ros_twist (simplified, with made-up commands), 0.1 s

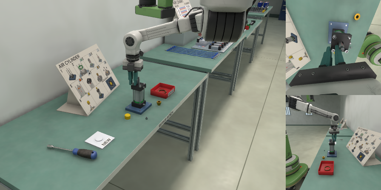R 848 -103 158, 0 0 -100, -85 -53 0, 14. Base. Camera -52 676 684, 65 -61 -45, -68 -73 1

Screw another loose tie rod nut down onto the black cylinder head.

twist: {linear: {x: 0.000, y: 0.000, z: 0.000}, angular: {x: 0.00, y: 0.00, z: 1.98}}
gripper: {position: 0.014}
cmd_vel: {linear: {x: 0.000, y: 0.000}, angular: {z: 0.00}}
